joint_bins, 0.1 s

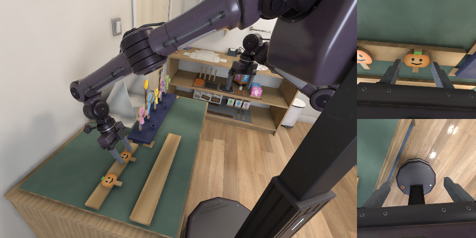R joints 0 0 -32 115 1 -114 31, 374 -36 1039, 0 0 -100, 0 -100 0, 110. L joints 21 57 -45 31 -80 7 105, 236 533 837, -25 -38 -89, 84 -54 0, 62. Torso joints 919. Base. Camera -296 553 1383, 75 -33 -57, -33 -94 11

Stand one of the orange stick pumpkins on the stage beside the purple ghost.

128 128 128 128 128 128 128 255 127 128 125 129 130 130 130 144 129 128 128 128
